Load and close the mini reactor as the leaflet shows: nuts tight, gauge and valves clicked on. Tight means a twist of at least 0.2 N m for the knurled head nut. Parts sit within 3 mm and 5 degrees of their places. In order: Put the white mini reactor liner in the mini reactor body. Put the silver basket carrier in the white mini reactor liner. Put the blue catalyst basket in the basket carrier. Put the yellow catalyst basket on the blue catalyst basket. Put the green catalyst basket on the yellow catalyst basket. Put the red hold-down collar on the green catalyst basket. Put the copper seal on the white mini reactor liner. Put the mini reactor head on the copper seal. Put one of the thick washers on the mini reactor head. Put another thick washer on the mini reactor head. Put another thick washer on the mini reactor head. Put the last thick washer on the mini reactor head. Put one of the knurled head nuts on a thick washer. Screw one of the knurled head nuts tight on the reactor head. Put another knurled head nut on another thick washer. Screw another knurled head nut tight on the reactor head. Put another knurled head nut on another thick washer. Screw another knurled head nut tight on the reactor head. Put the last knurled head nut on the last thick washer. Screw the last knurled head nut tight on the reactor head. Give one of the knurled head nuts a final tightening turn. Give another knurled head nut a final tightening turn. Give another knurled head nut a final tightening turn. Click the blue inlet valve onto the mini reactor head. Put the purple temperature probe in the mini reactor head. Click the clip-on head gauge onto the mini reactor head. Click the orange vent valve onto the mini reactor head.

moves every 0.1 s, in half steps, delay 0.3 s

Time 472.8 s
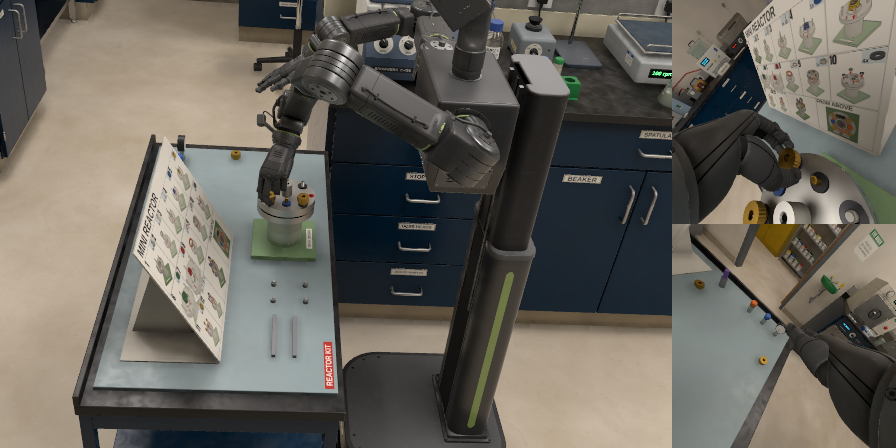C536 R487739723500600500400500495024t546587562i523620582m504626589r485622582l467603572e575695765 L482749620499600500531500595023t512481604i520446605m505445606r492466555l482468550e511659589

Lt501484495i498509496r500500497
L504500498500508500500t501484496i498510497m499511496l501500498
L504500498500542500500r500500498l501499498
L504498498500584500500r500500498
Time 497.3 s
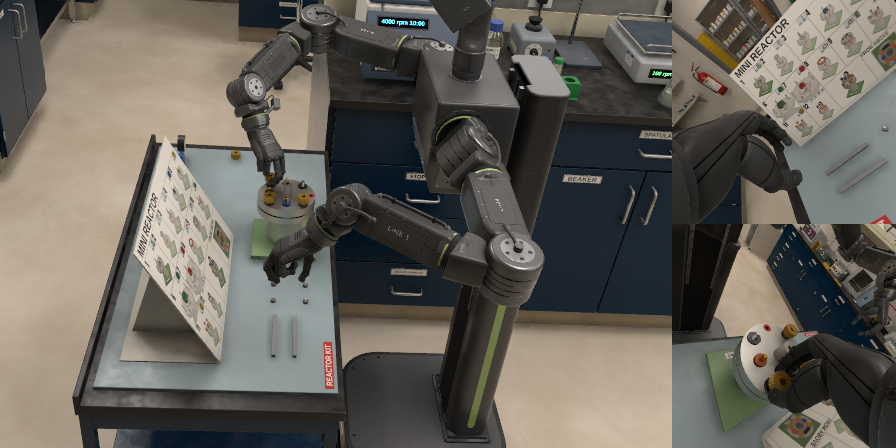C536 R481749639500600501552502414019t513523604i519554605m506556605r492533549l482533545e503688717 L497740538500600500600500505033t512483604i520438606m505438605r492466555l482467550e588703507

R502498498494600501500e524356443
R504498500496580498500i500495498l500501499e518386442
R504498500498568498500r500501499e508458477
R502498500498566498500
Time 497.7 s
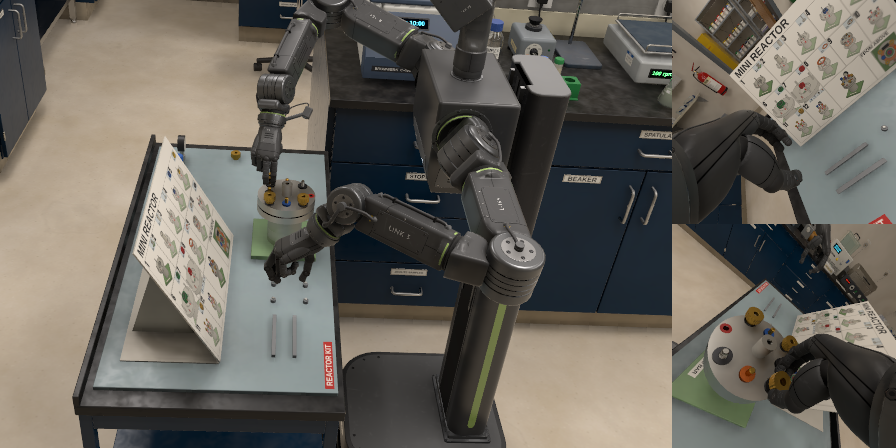C536 R481749639499600502483502402019t513522604i519553605m505555604r492535548l482534543e509675723 L497740538500600500600500505033t512483604i520438606m505438605r492466555l482467550e588702507

R500498500498586500500
R498496500498612502500t505516495i499496499m500492497
R496496500498632504500e466548467
R496496500498642504500e462522426
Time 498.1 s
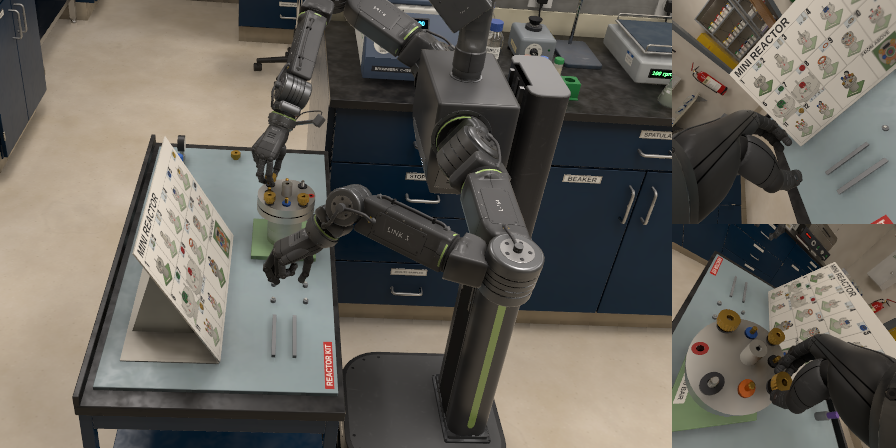C536 R482749639501600501447502415018t510524604i520553604m505556605r491536547l482535543e511663718 L497740538500600500600500505033t512483604i520438606m505438605r492466555l482467550e588702507

R498496500498646504500e465484383
R498498500500646504500e478448350
R500498502502648504500e496430329
R500498504504648502500e517424321
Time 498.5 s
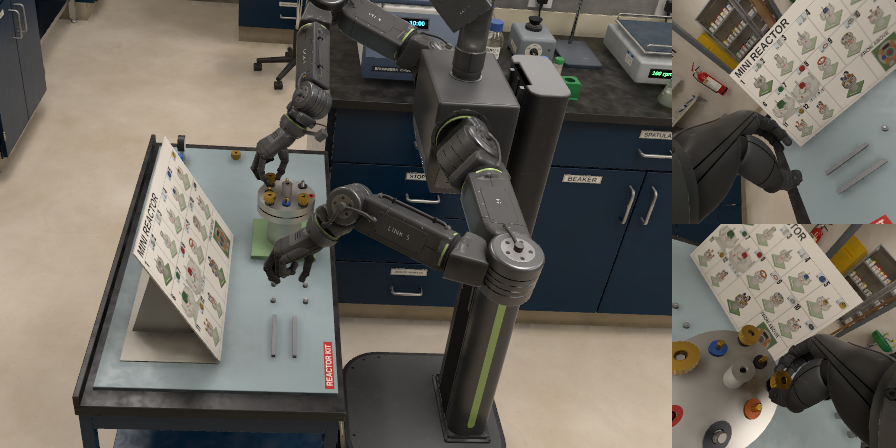C536 R481749639502600500405502469018t513525604i520554605m505557605r492536547l482535543e506670716 L497740538500600500600500505033t512483604i520438606m505438605r492466555l482467550e588702507

R500498504504648502500e526442334
R502496504502644502500t501512496m500493498
R502494504502610502500t500505498i499497499m500497499e509500417
Rt499500500i500501500m500501500
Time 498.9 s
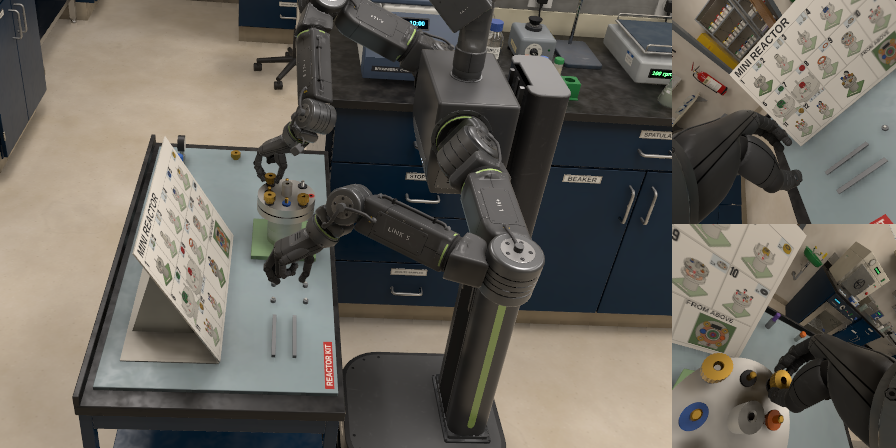C536 R481749639501600499412501547018t513525604i520554605m505556605r492536547l482535543e504661692 L497740538500600500600500505033t512483604i520438606m505438605r492466555l482467550e588702507

R504494502500492502500t500499500m500501500
R504494502500430502500t500499500i500502500m500502500e511474523
R504496502500386500500t500499500i500503500m500503500
R504498500500364498500t500498500i500503500m500503500e500488591
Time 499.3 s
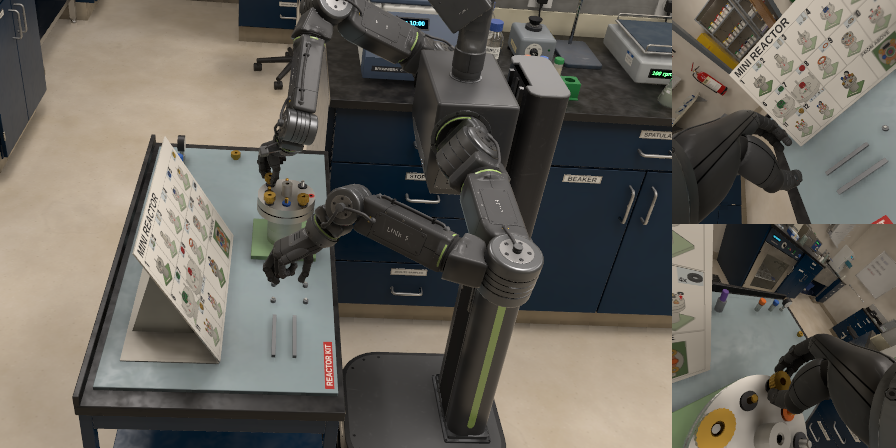C536 R481749639500600500451500587021t513522604i520555605m505557605r492536547l482535543e507658676 L497740538500600500600500505033t512483604i520438606m505438605r492466555l482467550e588702506

R504500500500356498500t499498500m500501500e485530636
R504500500500354500500e487544654
R504498500498354502500t499498500i500502500m500501500r500498502l500499501e497552659
R504496502498354502500r500499505l500498504e509558654
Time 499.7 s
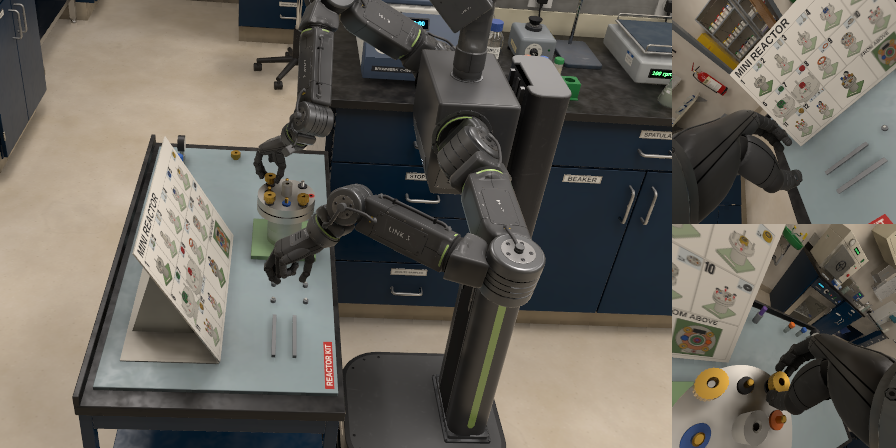C536 R481749639500600500411500546026t514520604i520558605m505560605r492536547l482535543e508655682 L497740538500600500600500505033t512483604i520438606m505438605r492466555l482467550e588702507

R506496501498354502500l500499503e518564645
R504498504498356502500r500500503l501498503e521556618
R502500504498370502500r500500502l501499504
R500498504496388502500i500501500e517486522
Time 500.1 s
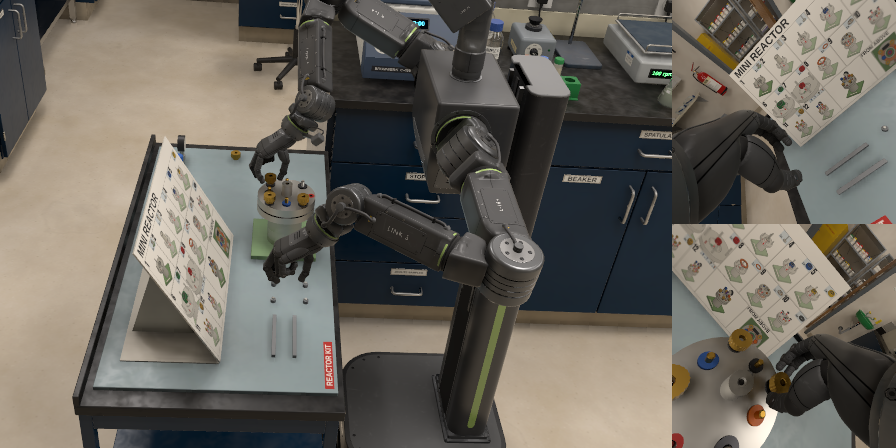C536 R481749639502600501405502468030t513518604i520560605m505561605r492534550l482534545e507661706 L497740538500600500600500505033t512483604i520438606m505438605r492466555l482467550e588702507

R498496500496406502500r500500502e507498511
R496494496494412503500e496558533
R496496498496404500500r500500502e487622550
R500498504498388500500
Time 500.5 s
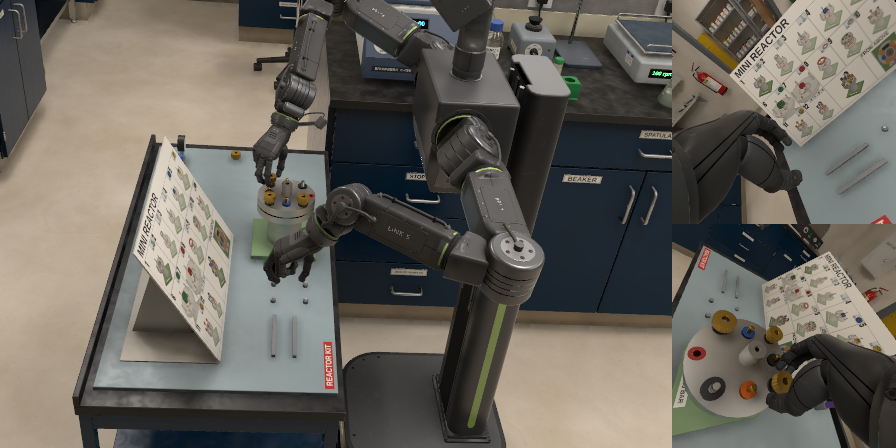C536 R482749639501600503449503414030t513518604i520561605m505561605r492534553l482532549e510666720 L497740538500600500600500505033t512483604i520438606m505438605r492466555l482467550e588702507

R503498508498372498500
R505496506496362498500t500502500i500499500m501498500
R504496502496356496500t500504500i500496500m501496500e460570430
R506496499496360496500t500504500m500496500e458530406
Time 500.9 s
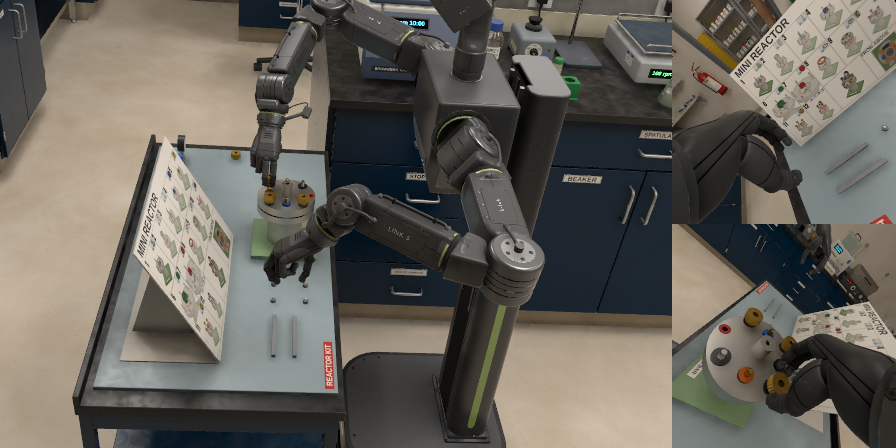C536 R481749639499600503500503400031t513518604i520561605m505561605r492534555l482533550e508679725 L497740538500600500600500505033t512483604i520438606m505438605r492466555l482467550e588702507

R506498499498394498500t500504500i500496500m500496500
R504498500498438498500t500499500i500496500m500496500e480490444
Rm500496500
Ri500496501m500496501
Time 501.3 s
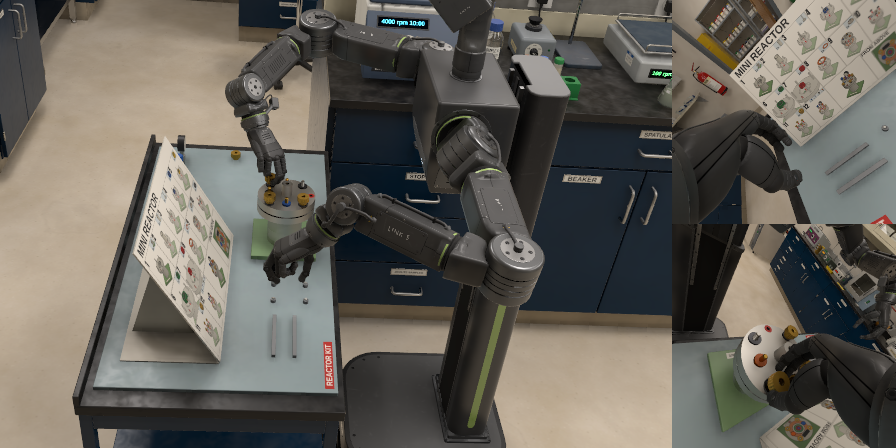C536 R481749639500600501569500427025t513520604i520558605m505557605r492534555l482533550e503691717 L497740538500600500600500505033t512483604i520438606m505438605r492466555l482467550e588702507

Ri500496500m500495500
Rt499501500i500495500m500501500
Rt499502500i499499500m500498499
Rt500509499i499497499m500495498r500500499
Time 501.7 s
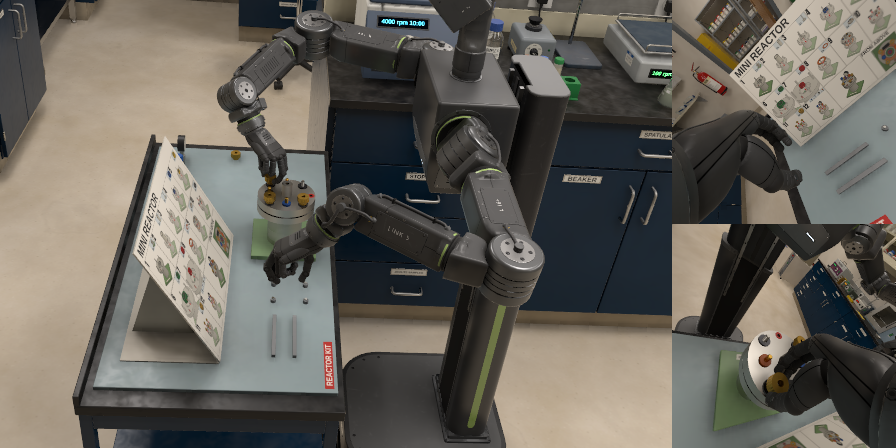C536 R482749639501600500581499441023t513518604i520553606m505553606r492534555l482533550e501690711 L497740538500600500600500505033t512483604i520438606m505438605r492466555l482467550e588702507

Rt501514497i498494498m499492497r500500497l500500498
Rt501514497i499493498
Rt501514497i499492498m499492498l501500498
Rr500500498l501501498
Rr500500498
Rm500493497r500500498l500500498
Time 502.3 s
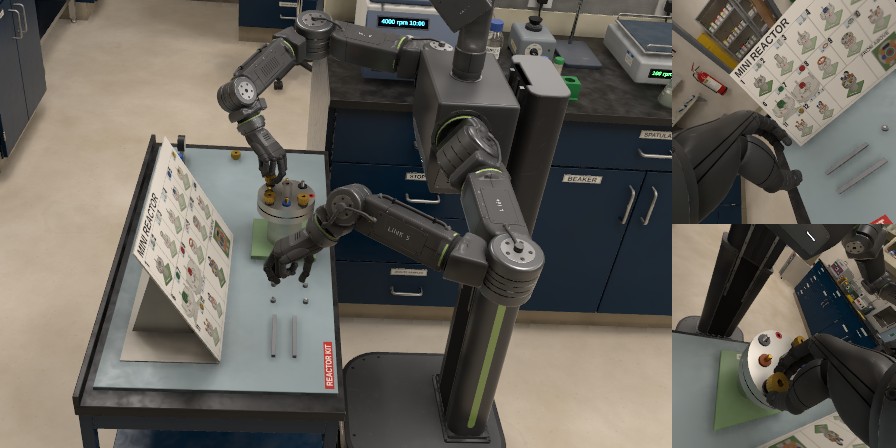C536 R482749639500600500581500441019t512520604i520552606m505552605r492534553l482533548e501690711 L497740538500600500600500505033t512483604i520438606m505438605r492466555l482467550e588702507

R500500504
Rt502514497r500500498l500500498
hold
R500500504500520502500t502516496i498491497m500491497r500501498
R500500504500560502500t502518495i498490496m500491496l500501499
R498500504500602502500t502519494i498489496m500490495e530480573
R498500504500630500500r500501499
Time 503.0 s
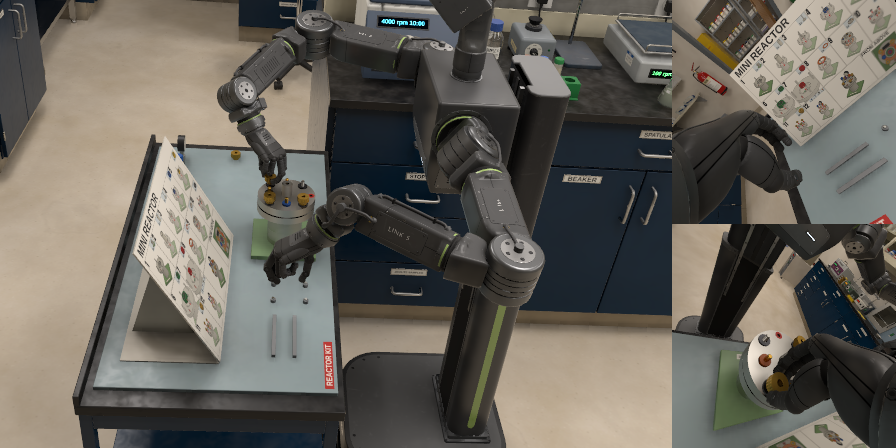C536 R481749639500600500581500441019t513520605i520552606m505551606r492534549l482533544e501690711 L497740538500600500600500505033t512483604i520438606m505438605r492466555l482467550e588702507

R500500504498638500500l500501499e539440566
R500500502498634500500t503517495
R502500502496626500500e530374495
R502500502494608501500
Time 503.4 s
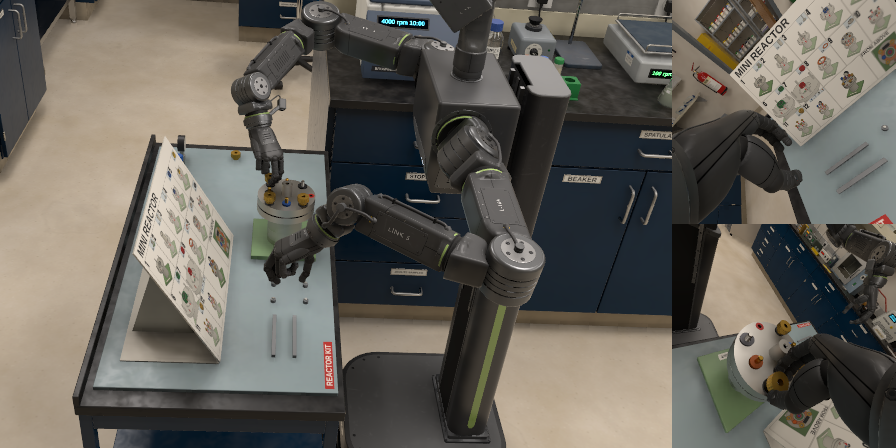C536 R481749639499600502540502408018t512521604i520552606m505552606r492535548l482534543e504687719 L497740538500600500600500505033t512483604i520438606m505438605r492466555l482467550e588702507

R504500504494588501500e520374444
R507500505496574498500e511442473
R506500503498568498500
R504500504500584498500
